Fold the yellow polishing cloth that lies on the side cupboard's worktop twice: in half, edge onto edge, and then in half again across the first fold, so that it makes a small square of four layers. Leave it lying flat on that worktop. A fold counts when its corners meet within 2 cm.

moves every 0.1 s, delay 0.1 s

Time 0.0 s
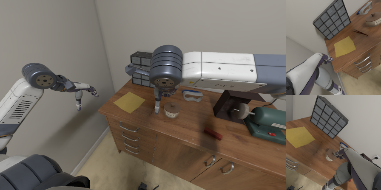C538 R520575328500600500538500593096t515488623i521606624m504606625r487607622l472604602e591528282 L428591348500600500462500407096t515512623i521394624m504394625r487393622l472396602e373590277

hold
B501500504
B505500513
B509500527
B514500541
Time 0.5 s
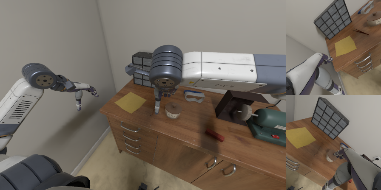C538 R520575328500600500538500593096t515488623i521606624m504606625r487607622l472604602e591528281 L428590348500600500462500407096t515512623i521394624m504394625r487393622l472396602e373591278

B518499552
B522498561
B524497569
B525496574
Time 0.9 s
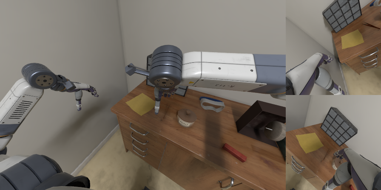C538 R520575328500600500538500593096t515488623i521606624m504606625r487607622l472604602e592528278 L428591348500600500462500407096t515512623i521394624m504394625r487393622l472396602e374591279

B526494576
B526493576
B524492574
B521491567
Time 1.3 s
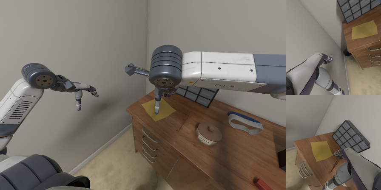C538 R520575328500600500538500593096t515488623i521606624m504606625r487607622l472604602e592528278 L428591348500600500462500407096t515512623i521394624m504394625r487393622l472396602e374591279

B518491559
B515492548
B511494537
B507496524
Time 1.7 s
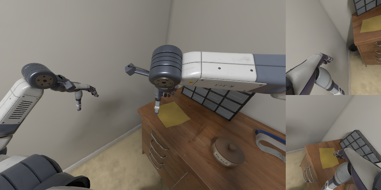C538 R520575328500600500538500593096t515488623i521606624m504606625r487607622l472604602e591528280 L428591348500600500462500407096t515512623i521394624m504394625r487393622l472396602e373591278

B503498511
hold
hold
hold
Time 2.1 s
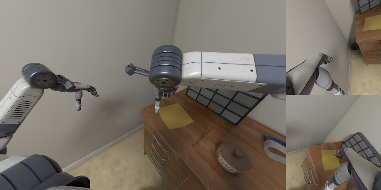C538 R520575328500600500538500593096t515488623i521606624m504606625r487607622l472604602e591528282 L428591348500600500462500407096t515512623i521394624m504394625r487393622l472396602e373591277

hold
hold
hold
Li498500500m500512501r500507501l500501500
Li496500500m500543488r500533498l502518507
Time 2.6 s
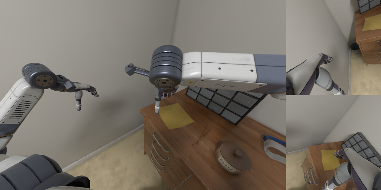C538 R520575328500600500538500593096t515488623i521606624m504606625r487607622l472604602e591528282 L428591348500600500462500407096t515512623i521394624m504394625r487393622l472396602e373590276

Li495500500m501559464r502561474l505549500
Lm502544454r502555453l507563474
Li498500500m502520465r504531452l505544455
Lr502506471l503516461
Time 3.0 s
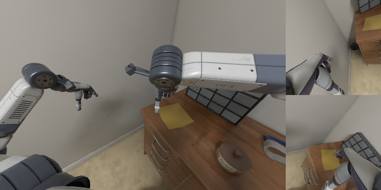C538 R520575328500600500538500593096t515488623i521606624m504606625r487607622l472604602e591528282 L428591348500600500462500407074t515512623i516395624m505452593r488453598l475445602e373590277

Lm500502493r500501488l501501482
Lm500501495r500500494l501500493
Rm500499500 Ll501500496
Ri498500500m500488501r500494501l500499500 Ll500499497
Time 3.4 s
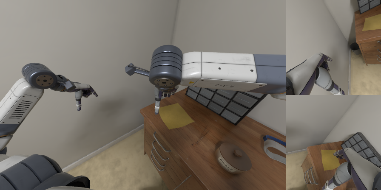C538 R520575328500600500538500593096t515488623i521606624m504606625r487607622l472604602e591528282 L428591348500600500462500407072t515512623i516395624m506456576r490460568l479462563e373590277

Ri496500500m500457488r500467498l502482507
Ri495500500m502442464r502438474l505451500
Rm502456454r502444453l507437474
Ri498500500m502480465r503469452l505456455
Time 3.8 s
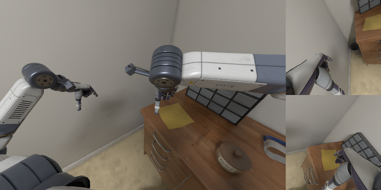C538 R520575328500600500538500593082t515488623i517606624m504564613r487571618l474583609e591528282 L428591348500600500462500407072t515512623i516395624m506457574r490460566l478461560e373590277

Rl503484459
Rm500498493
Rm500499495l501500496
R503502501500501500500t500510501i500490501r500500496l500500497 L501504502503501497500t500490501i500510501
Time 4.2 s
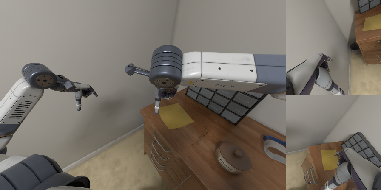C538 R520575328500600500538500593072t515488623i516605624m506544578r490540571l479539562e591528282 L428591348500600500462500407072t515512623i516395624m506457574r490460566l478461560e373590277

R509507503501504501500t500512501i500489501 L504513506508504491500t500488501i500511501
R515513506501506502500t500514501i500486501 L510523511513506484500t500487501i500514501
R519516508502507502500t500512500i500487500 L516529516516509480500t500488500i500513500
R521517509502508502500t500513500i500487500 L524531519516510480500t500487500i500513500
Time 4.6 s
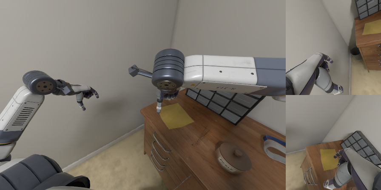C538 R523577329499600501542500591054t515500624i516594625m506543574r490540567l478539560e593529282 L430595351511599509459513410054t515501624i516406625m506457574r490460566l478461560e376600271

R521517508502509502500t500513500i500488500 L533530521515511482500t500488500i500512500
R522518508501509502500t500512500i500490500 L541528521513512485500t500488500i500511500
R521518508501508501500i500495500 L547523521510512489500t500491500i500505500
R521518508502508501500t500502500i500496500 L550518520507512493500t500498500i500504500
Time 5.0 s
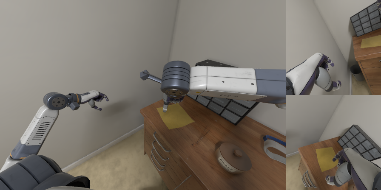C538 R531584332496600504552499585031t515515624i516578625m506543574r490540567l478539560e599534280 L443607359538589524452541422032t515486624i516422625m506457574r490460566l478461560e387617265

R520518508502508502500t500502500 L553513519504511497500t500498500
R520518508502508502500i500496500r500501499 L554509517502511501500i500503500
R520518508502508502500t501510498i501489498m500500498r500501498l501500498 L556505516500510504500t501490498i501511498m500500498r500500498l501500498
R520519508502508502500t500503500i500497500m500501500r500500499l501500500 L556502515498509506500t500497500i500503500m500499500r500501500l501500500e519495551
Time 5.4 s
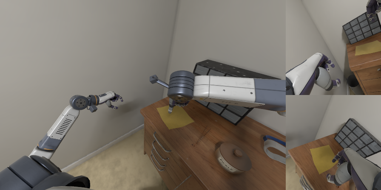C538 R539591336494600506561498579025t515519624i516574625m506543574r490540567l478539560e603538279 L465613367547585523443549434026t515482624i516426625m506457574r490460566l478461560e392620276

R520519507502508502500t500499500i499503500m500500501 L557500515497509508500t500501500i499497500m500500501r500500501e527495554
R520519507502509502500r500500501l500500501 L558499515497509509500l500500501e534494555
R519520507502509502500 L558500514497509510500e540493552
R518520507501508502500 L557501513496509510500e546494548
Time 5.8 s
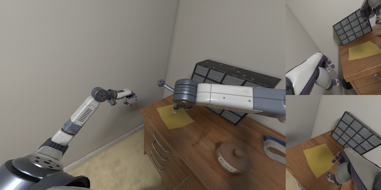C538 R548599339493599510570498571023t515521624i515573625m506543574r490540566l479539559e607543277 L488613372541590514431541441023t515480624i515427625m506457574r490460566l479461560e403618298

R518520507501508502500 L557502514496509510500
R518520507502508502500 L557503514497509509500
R517521507502508501500 L557505514497509509500
R516522506502507501500 L557507513497509510500
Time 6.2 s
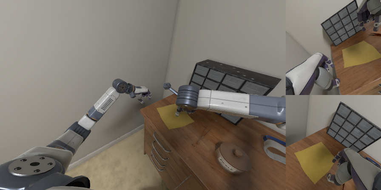C538 R555607342491599513578499563024t515520624i515574625m506543574r490540566l478539559e610548276 L511614377529595505419528449025t515481624i515426625m506457574r490460566l479461560e423614316

R515523506502507502500 L557509513496510510500
R515524505502507502500 L557512513496510510500
R513525504501507502500 L557515513497510510500
R510523503501506501500 L552517512497509510500
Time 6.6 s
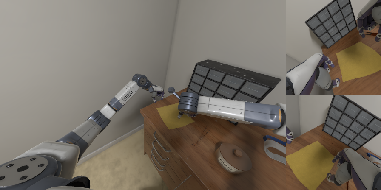C538 R561616344490598516584499554024t515520624i515574625m506543574r490540566l478539559e611554276 L533618382516599496409513460025t515481624i515426625m506457574r490460566l479461560e446607327

R506521502501505501500 L543516510497508508500
R502515501 L529512507498506505500
L514506503500503502500
R499501500 L503502501
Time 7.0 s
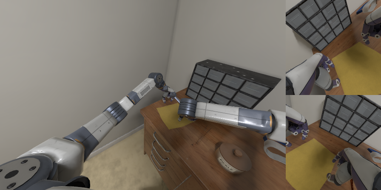C538 R564625345490598518587500549024t515520624i515574625m506543574r490540566l478539559e611559276 L550624385503600491404500471025t515481624i515426625m506457574r490460566l479461560e467596331

hold
hold
R502511502 L502511500
R504521503 L504522500
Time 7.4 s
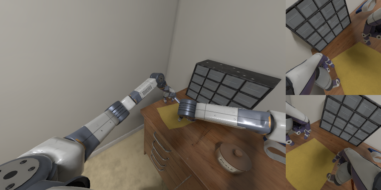C538 R564625345490598518587500549024t515520624i515574625m506543574r490540566l478539559e612559276 L552625386503600492404500471025t515481624i515426625m506457574r490460566l479461560e469596331

R503528503 L504529500
R502527502 L502527501
R501521501 L501521500500499500500
R500514500 L500514500
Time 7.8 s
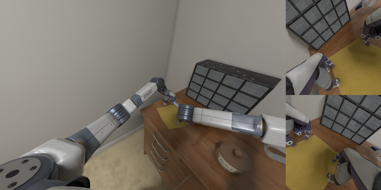C538 R565634346490598518587500549024t515520624i515574625m506543574r490540566l478539559e611564276 L553634386503600491404500471025t515481624i515426625m506457574r490460566l479461560e470599329

R500509500 L500509500
R500507500 L499507500
R500506500 L500507500
L500507501
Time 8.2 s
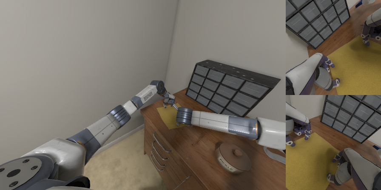C538 R565638347490598518587500549024t515520624i515574625m506543574r490540566l478539559e610567277 L553638386503600492404500470024t515480624i515426625m506457574r490460566l479461560e471600329

Rt499499501
Li500500501
Ri500499501 Lt500500501
Rt500504500i500496500 Lt500495500i500504500
Rt500504500i500495500 Li500506500
Rt500505500i500494500 Lt500495500
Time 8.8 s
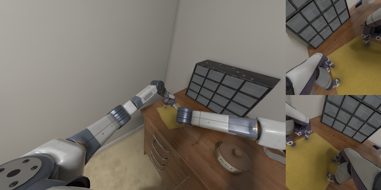C538 R565638347490598518587500549022t515521625i515574626m506543574r490540566l478539559e611567278 L553638386503600492404501470023t515480624i515427626m506457574r490460566l479461560e471600329

Ri500495500 L500507501i500506500
Rt500505500i500495500 Lt500496500i500506500
R502507501t500506500i500494500 Lt501500500i500506500
Ri500494500 Li500506500
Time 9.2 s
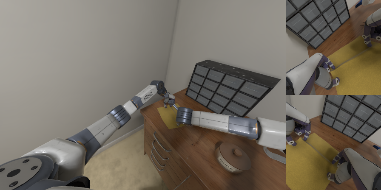C538 R565638347490598518587500549018t515523625i515568626m506543574r490540566l478539559e611567278 L553638386503600492404501470017t515477624i515433626m506457574r490460566l479461560e471600329

Rt500507500i500494500 Lt500501500i500507500
Rt499508499i500493499 Li500507500
Rt499509499i500494500 Li501507499
Rt499510499i500494500 Li501508499
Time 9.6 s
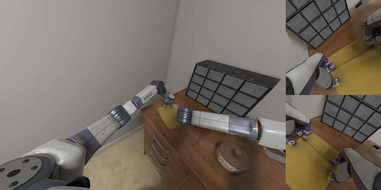C538 R565638347489598518587501549014t516524625i516561625m506543574r490540566l478539559e611567278 L553638386503600492404501471015t515478624i515440626m506457574r490460566l479461560e471600329

Ri501495500 Li501507499
Rt500510499i501494500 Li501505500
Rt500510499i501494500 Li500505500
Rt500510499i501494499 Li500504499
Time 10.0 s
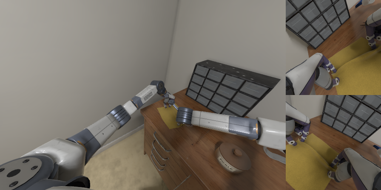C538 R565638347489598518587501549006t515528625i516555626m506543574r490540566l478539559e611567278 L553638386503600492404501470010t515477624i517447626m506457574r490460566l479461560e471600329

Rt500510499i501493498 Li501505498
Rt499510499 Lt501491499i501507498m500500499r500500499l500500499
Rt500511499 Lt502478495i503515493m500500497r500500497l500500497
Rt500512498 Lt503467489i505524486l501500497
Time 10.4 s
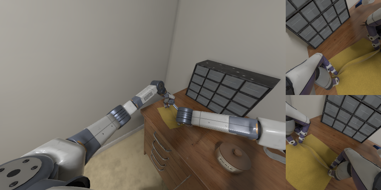C538 R565638347489598518587501549000t515531626i518546624m506543574r490540566l478539559e611567278 L553638386503600492404500470003t515474624i518457623m506457574r490460566l479461560e471600329

Rt500514498 Lt503468488i505525484m500500497r500500497
Rt500514498 Lt504468487i506526483m500500497r500500497l501499497
Rt500515496i501494498r500500499 Lt504467487m500500497
Rt502527490i504481491m500500497r500500497l501500498 Lm500500497r500500497
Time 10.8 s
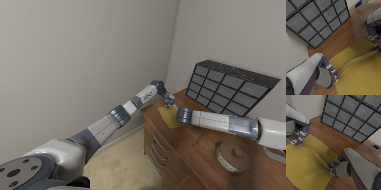C538 R565638347489598518587501549000t515534627i517549625m506543574r490540566l478539559e611567278 L553638386503600492404500470000t515471624i518457623m506457570r490460562l479460556e471600329

Rt504538483i506470483 Lt504467487m500500497r500500497l500500498
R503507502t504541480i507468480m500500497r500500497l501500497 L501505502t504467487m500500497l500500498
R503505502m500500497r500500497 L501503502m500500497r500499497l500500498
R503503502m500500497l501500497 L501501502m500500497l500499498
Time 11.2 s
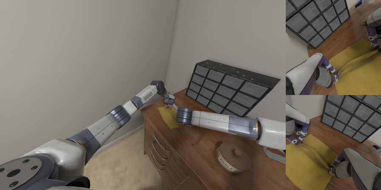C538 R565638347489598518587500549000t515535626i517548625m506543571r490540563l479539557e611567278 L553638386503600492404500470000t515470624i518456623m506457566r490460559l479460553e471600329

R503500501m500500497r500500497 L501499502m500499498
R502494501m501500497l500501498 L500493501t504467486m500499498r500499499
R501486500m501500497r500501497l500500498 L500485500m500499499l500499499
R500484500t504537483i506471483m500500497l500500498 L500484500m500499499r499499499
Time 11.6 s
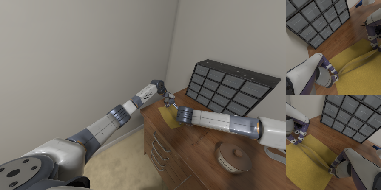C538 R565636346490598518587500549000t515535626i517548625m506543567r490540560l479540554e610566276 L553636386503600491404500470000t515469624i518456623m506456563r490459557l478459552e470600328

Rt502529489i504478489m500500497r500501497l500501498 L500491500r499499499
R500498500t502523492i503484493m500500497l500501498 Lr499499499
Rm500501498r500501498
Rl500501499 Lr500499500
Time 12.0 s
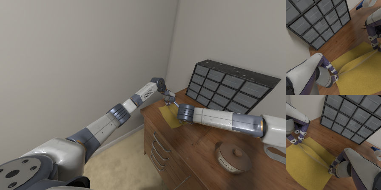C538 R565633346490598518587500549000t515535626i517548625m507543564r490541557l478540552e611564276 L553633386503600492404500470000t515469624i518456623m506455563r490458556l478458551e470598329

Rm500502499r500501499
R500498500r500502499 L500497500
R502487502501500499500l500501500 L502487501500500499500
R506475504501500497500 L504475504501500497500
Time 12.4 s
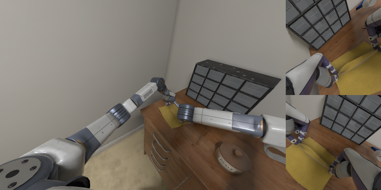C538 R565632346490598518587500549000t515535626i517548625m507545562r490543556l478541551e611564276 L553632386503600492404500470000t515469624i518456623m506455563r490457556l478458551e470598329

R513468508501496496500 L507468506501497496500
R519468512501492496500 L509468509502493496500
R525473515501490497500 L512473510502490497500
R527481516502490497500 L513481511501490497500
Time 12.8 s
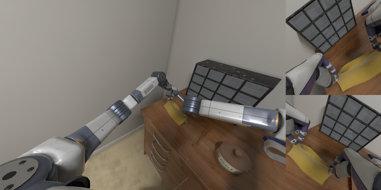C538 R571620350494598519584495555000t514535626i517548625m507545562r490543556l478542551e613557274 L556620389508599494407506465000t515469624i518455623m506455563r490457556l478458551e472594331

R523489515502490497500 L509489508501490497500
R514495510502491497500 L503495504502490496500
R499500501503494495500 L491501497503493495500
R484505491503498494500 L480506490503497495500
